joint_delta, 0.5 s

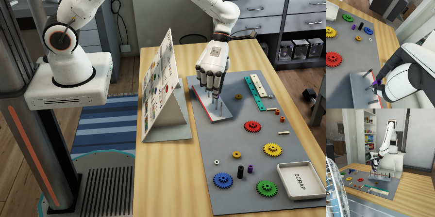R joints -7 44 88 -59 90 115, 613 -57 110, -2 -3 -100, -47 -88 4, 2, tips 21 48 177, 23 80 179, 9 63 95, -14 59 84, -31 58 76. Torso joints 586. Base. Camera 427 -1044 842, -2 78 -63, 100 -3 -7

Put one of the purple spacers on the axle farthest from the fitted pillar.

R501508500502490508498t501507498i501495498m500500500r500500500l501500501 B500500500
